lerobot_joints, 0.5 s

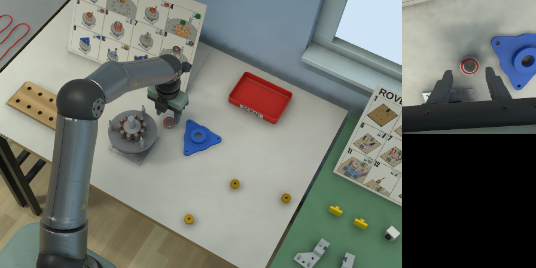R joints -22 39 -22 94 17 51 -7, 591 63 873, 0 0 -100, 0 -100 0, 50. Torso joints 471. Base. Camera -184 -446 2303, 46 24 -86, 51 -86 3
{"j1.pos": -22.0, "j2.pos": 38.6, "j3.pos": -21.7, "j4.pos": 94.0, "j5.pos": 17.3, "j6.pos": 51.0, "j7.pos": -6.7, "grip.pos": 46, "t1.pos": 471.1, "forward.pos": 0.0, "left.pos": 0.0, "turn_left.pos": 0.0}

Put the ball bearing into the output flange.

{"j1.pos": -21.9, "j2.pos": 38.9, "j3.pos": -21.5, "j4.pos": 94.4, "j5.pos": 17.4, "j6.pos": 50.2, "j7.pos": -6.9, "grip.pos": 46, "t1.pos": 471.1, "forward.pos": 0.0, "left.pos": 0.1, "turn_left.pos": 0.0}
